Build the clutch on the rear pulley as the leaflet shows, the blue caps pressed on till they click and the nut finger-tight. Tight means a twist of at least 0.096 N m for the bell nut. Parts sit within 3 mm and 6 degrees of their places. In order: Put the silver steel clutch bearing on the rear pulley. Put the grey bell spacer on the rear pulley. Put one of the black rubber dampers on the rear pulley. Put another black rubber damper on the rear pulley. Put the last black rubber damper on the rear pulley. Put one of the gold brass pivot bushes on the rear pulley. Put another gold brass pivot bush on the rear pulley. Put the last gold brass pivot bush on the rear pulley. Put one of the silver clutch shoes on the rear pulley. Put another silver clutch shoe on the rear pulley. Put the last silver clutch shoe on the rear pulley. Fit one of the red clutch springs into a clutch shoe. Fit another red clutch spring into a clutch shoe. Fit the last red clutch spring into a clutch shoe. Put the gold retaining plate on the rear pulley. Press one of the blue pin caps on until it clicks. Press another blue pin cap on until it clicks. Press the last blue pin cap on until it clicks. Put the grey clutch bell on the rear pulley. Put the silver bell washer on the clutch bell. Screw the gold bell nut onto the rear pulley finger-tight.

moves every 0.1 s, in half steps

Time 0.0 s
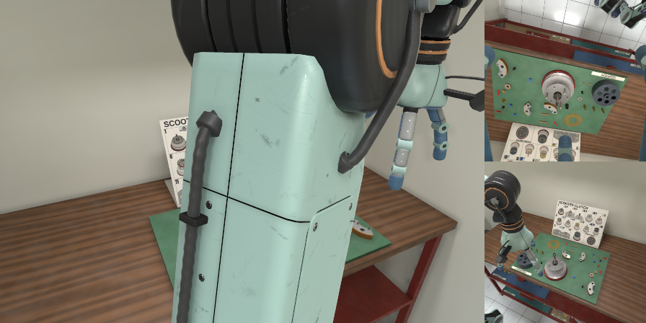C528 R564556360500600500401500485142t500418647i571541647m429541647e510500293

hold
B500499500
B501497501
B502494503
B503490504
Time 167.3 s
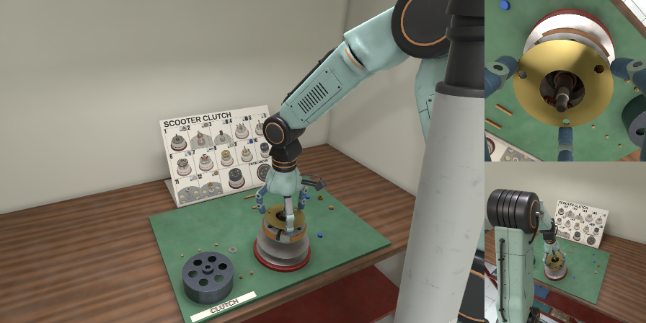C528 R532627413507600504417508444102t500439647i550529646m449530646e570505364

R503502500497518508500
R504502499497520508500
R504502499497518508500
R504502501497516508500m501499501
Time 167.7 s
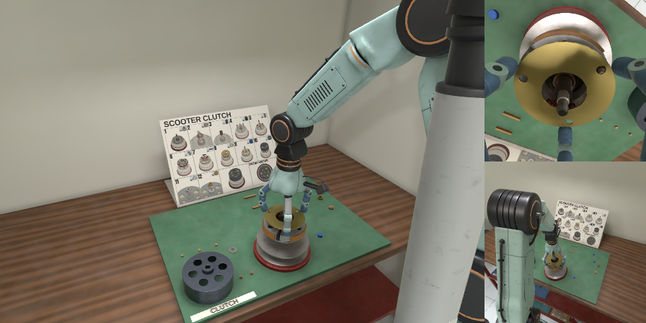C528 R532627413501600501410502456104t500440646i551530646m448530646e571505363

R501500501499510504500t500502501
R500500500499504501500m502499501
Ri499499501
Rm502499500
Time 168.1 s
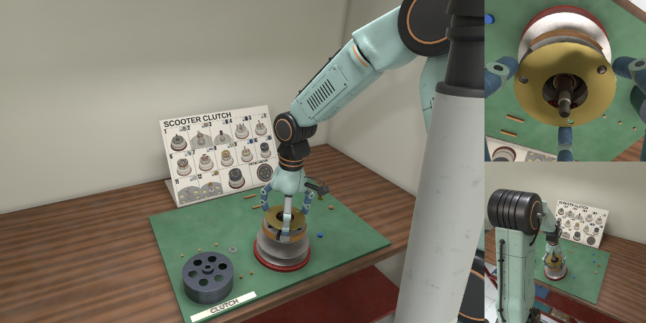C528 R532627413499600500408499461104t500440647i552530647m448530647e572505364

Rt500502500m502499500
hold
Rm503498500
hold
hold
Rt500502500i498499500
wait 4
Rm503498500
Rt500503500i498499500
Rm503498500
Rm503498500
Ri497499499m503498499
hold
Ri497498500
hold
hold
Rm503497501
hold
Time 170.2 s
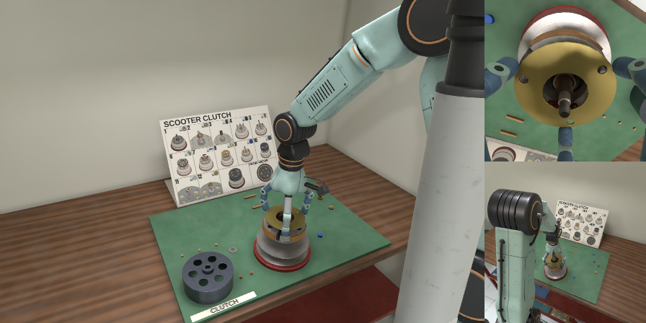C528 R532627413499600500408499461103t500441647i552530646m448530646e572505364

hold
hold
hold
hold
Rm504497501
Ri497498501
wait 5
Rm504498500
hold
hold
hold
Rm504497500
Ri496497500
hold
hold
hold
hold
R500502500500504500500m505498500
R499502501500510500500i496498500
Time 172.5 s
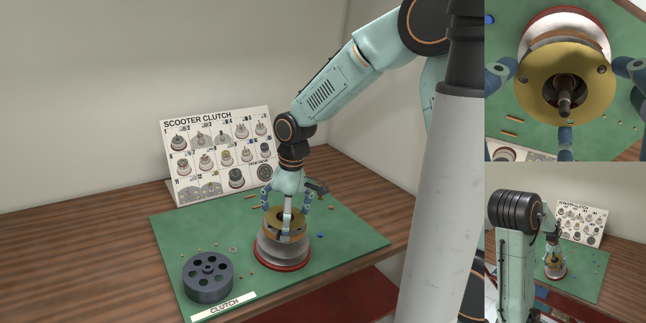C528 R532628413499600500408499462102t500441647i551529647m449530647e572505364

R500502503500512500500
R500502503500510500500
R500504500500508500500
R499506499m504497500
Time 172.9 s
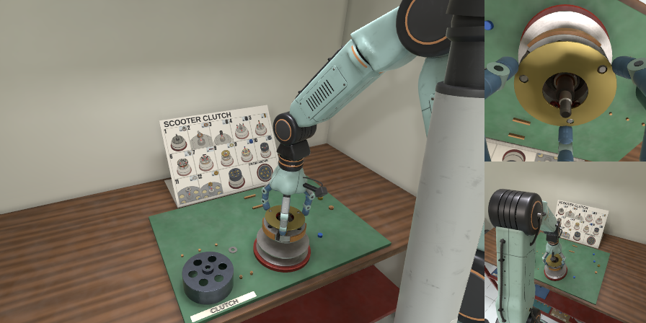C528 R532628413499600500405499469102t500440647i552529647m449530647e572505364

R500508500
R500508500
Rm504497500
Ri496499500
Rt500504500
Rm504498500
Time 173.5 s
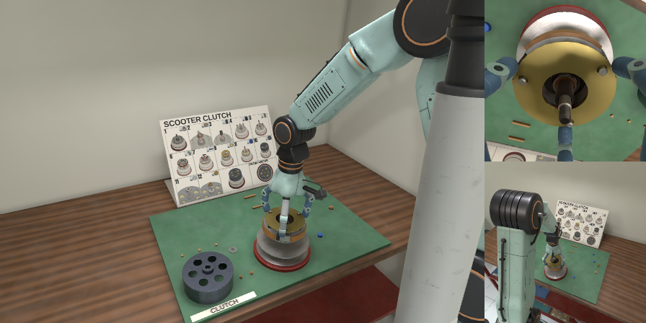C528 R532629413499600500405499470102t500441647i551530646m449529646e571505365

Rt500498500i501501500m498501500
Rt500495500i503502500m496502500
Rt500494500i504503500m495502500
Ri504503500m496502500
Ri503502500m497502500
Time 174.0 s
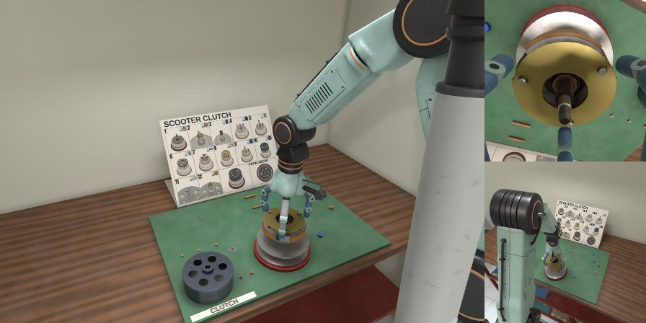C528 R532629413499600500405499470113t500435647i555533647m444532646e571505365

Rt500499500i502501500
hold
Ri501500500
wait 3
R501478501
R504456501
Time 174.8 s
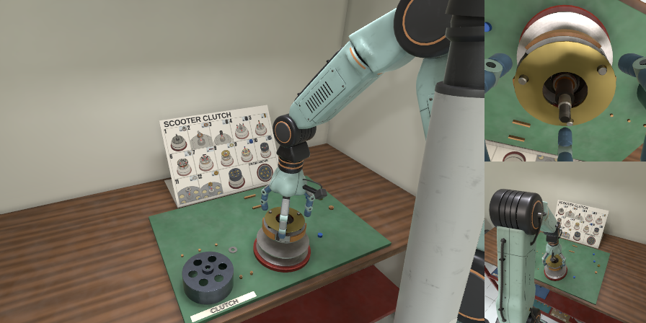C528 R532628413499600500405499470115t500434647i557533647m443533647e572505364

R513446504
R524450510t500506500i495497500m505497500
R550472524t500512500i490494500m511494500
R574498536499502499500i490494500
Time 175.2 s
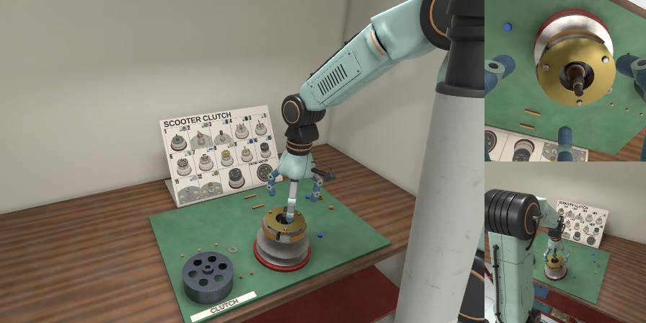C528 R538618416499600501405499470105t500440647i553531647m447530647e577502359

R586520538t500508500i490494500m511494500
R585534534500502497500t500504500i490494500m511494500
R575550529t500503500i490494498m511494497
R558564527t500505500i490494494m510494493
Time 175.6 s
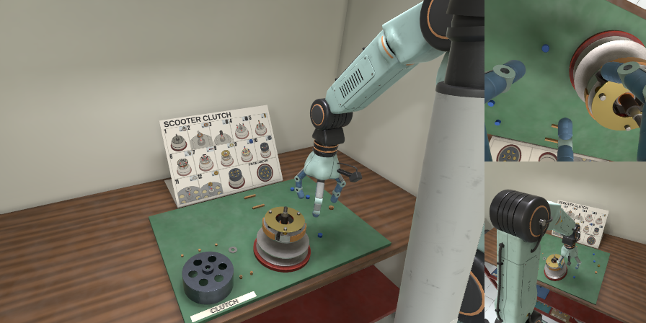C528 R556625424499600500404499471080t500448647i540523646m461523646e580503364

R543574520t500507500i490494490m511494488
R528576514t500511495i489494488m510494489
R513566507t500512492i490494492m510494493
R503556503t500512489i491495496m509495497
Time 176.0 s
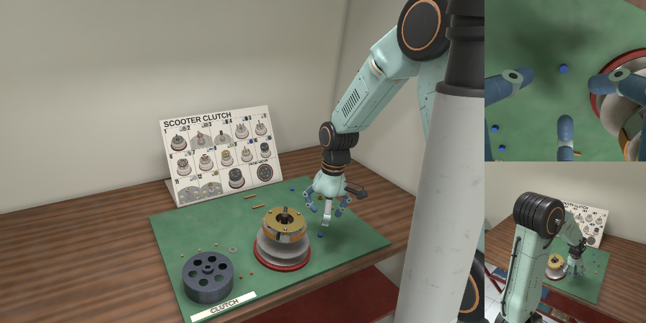C528 R563641427500600500404500471052t500460642i527516634m474515634e578509376

R499542501t500513490i492495498m506497499
R500528500m505497499
R500516500t500507497i496498500m503498500
Rt500504499i498499500
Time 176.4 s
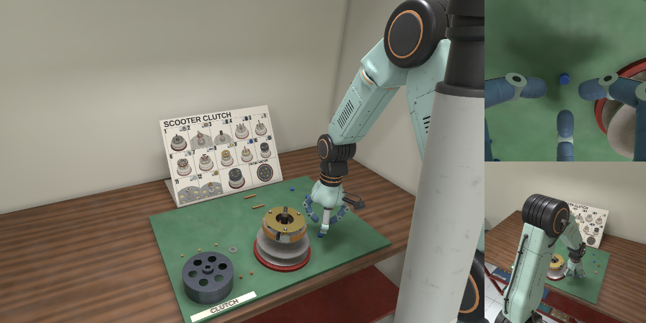C528 R563647427500600500404500471032t500472633i519511632m481511633e576512381

Rt500504500
Rt500504500
R500502500i499499499m501499499
R500520506t500503500i499500500m501500500
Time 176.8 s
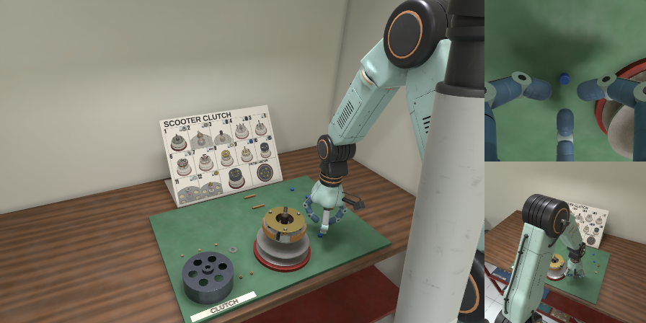C528 R563647427500600500404500471028t500477633i519511633m481511633e576512381

R500538508t500502499i497498498m503498498
R499544507t500500499i500500501m501500500
R499540504t500501500i501500500m499500500
R499526501t500500501
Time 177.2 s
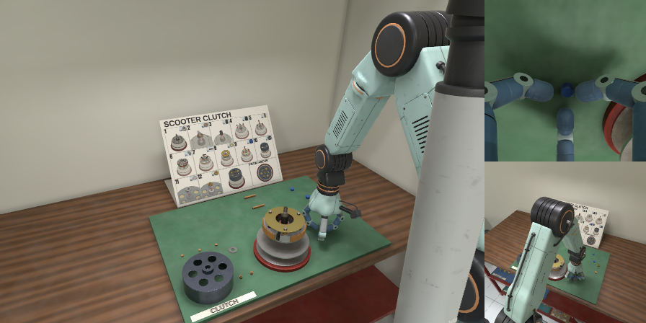C528 R563656429500600500404500471025t500478632i517510632m483510632e574518388

R500512500
R500504500
hold
hold
Rt500506499i496498500m504498500
